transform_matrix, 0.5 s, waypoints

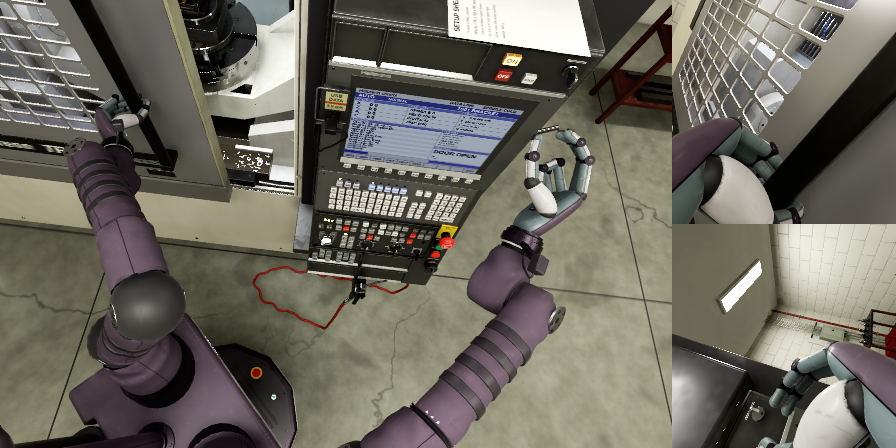R 795 -94 1589, 37 77 52, 88 -46 7, 30, tips 15 19 140, 24 64 141, 6 64 141, -8 32 71, -22 31 63. L 384 610 1283, 85 42 -30, 44 -90 0, 4, tips 16 -31 138, 21 -52 141, 4 -49 140, -12 -66 137, -28 -63 121. Camera 262 -136 2081, 33 26 -91, 76 -64 9
right matrix: -0.291 0.884 0.366 0.795 -0.434 -0.463 0.773 -0.094 0.853 0.066 0.518 1.589; gripper: 0.030; thumb: 0.015 0.019 0.140; index: 0.024 0.064 0.141; middle: 0.006 0.064 0.141; ring: -0.008 0.032 0.071; little: -0.022 0.031 0.063
left matrix: 0.274 0.442 0.855 0.384 0.133 -0.897 0.421 0.610 0.953 -0.002 -0.304 1.283; gripper: 0.004; thumb: 0.016 -0.031 0.138; index: 0.021 -0.052 0.141; middle: 0.004 -0.049 0.140; ring: -0.012 -0.066 0.137; little: -0.028 -0.063 0.121

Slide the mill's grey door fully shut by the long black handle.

right matrix: -0.292 0.884 0.367 0.797 -0.438 -0.464 0.770 -0.100 0.851 0.064 0.522 1.588; ring: -0.008 0.032 0.070
left matrix: 0.269 0.428 0.863 0.448 0.129 -0.904 0.408 0.548 0.954 0.001 -0.298 1.283; gripper: 0.000; thumb: 0.018 -0.055 0.130; index: 0.019 -0.031 0.132; middle: 0.004 -0.039 0.136; ring: -0.012 -0.060 0.135; little: -0.028 -0.062 0.120
